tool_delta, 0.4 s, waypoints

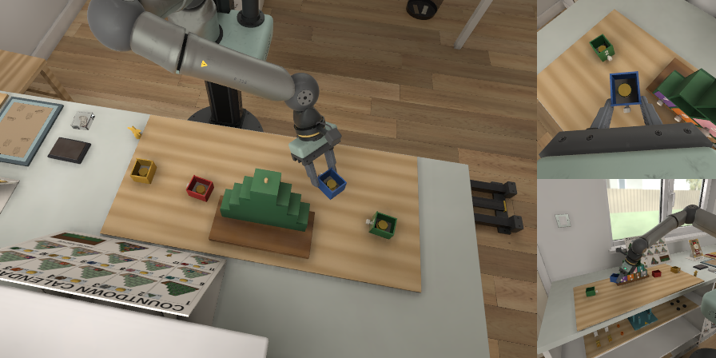R 148 715 377, 32 84 -43, -79 0 -61, 47. Base. Camera 819, 2 89 46, 100 -2 0

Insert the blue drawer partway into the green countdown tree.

R447526467472507543497 B500500500
